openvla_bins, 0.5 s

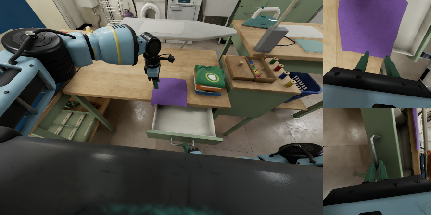R 128 209 585, -19 -39 90, 6 -92 -38, 10. L -25 -133 594, 10 54 83, -10 84 -54, 44. Base. Head 6 57. Camera 1327, 0 -54 -84

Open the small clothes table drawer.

124 144 117 128 128 128 18 128 128 128 128 128 128 103 128 128 128 128 128
